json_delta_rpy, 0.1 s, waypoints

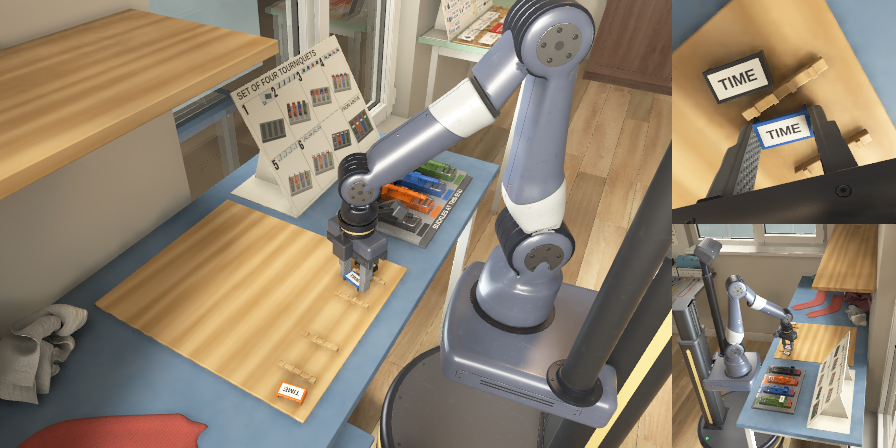R 352 121 21, 0 0 -100, -89 46 0, 42. Base. Camera 138 769 698, 28 -73 -63, -93 -37 0

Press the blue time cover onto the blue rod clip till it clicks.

{"arm": {"position": {"x": 0.2, "y": 0.6, "z": -0.4}, "rotation": {"roll": -0.2, "pitch": -0.2, "yaw": 0.0}, "grip": 0.29}, "base": {"forward": 0.0, "left": -0.4, "turn_left": 0.0}}
